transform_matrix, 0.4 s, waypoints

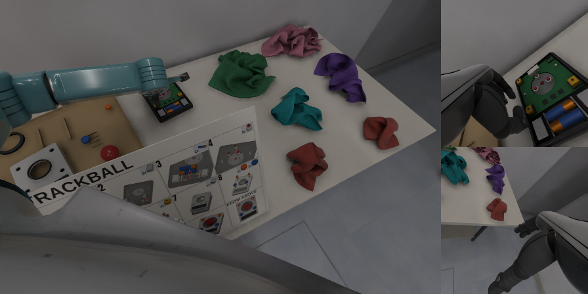R 392 -410 189, 0 0 -100, 100 0 0, 96, tips 15 -12 123, 21 106 124, 4 106 125. L 493 398 54, 3 9 -100, -50 -86 -9, 8, tips 18 -30 107, 18 -63 108, 7 -43 73. Base. Head 20 60. Camera 123 23 569, 47 17 -87, 34 -94 0
right matrix: 0.000 1.000 0.000 0.392 1.000 0.000 0.000 -0.410 0.000 0.000 -1.000 0.189; gripper: 0.096; thumb: 0.015 -0.012 0.123; index: 0.021 0.106 0.124; middle: 0.004 0.106 0.125
left matrix: 0.867 -0.497 0.027 0.493 -0.498 -0.863 0.087 0.398 -0.020 -0.089 -0.996 0.054; gripper: 0.008; thumb: 0.018 -0.030 0.107; index: 0.018 -0.063 0.108; middle: 0.007 -0.043 0.073
base: 0.000 0.000 0.000
head: 0.349 1.049

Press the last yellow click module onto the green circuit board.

right matrix: 0.000 1.000 0.000 0.392 1.000 0.000 -0.001 -0.410 -0.001 0.000 -1.000 0.189
left matrix: 0.867 -0.497 0.028 0.493 -0.497 -0.863 0.088 0.398 -0.020 -0.090 -0.996 0.054; gripper: 0.033; thumb: 0.018 -0.009 0.122; index: 0.014 -0.088 0.124; middle: 0.007 -0.043 0.074
head: 0.348 1.051
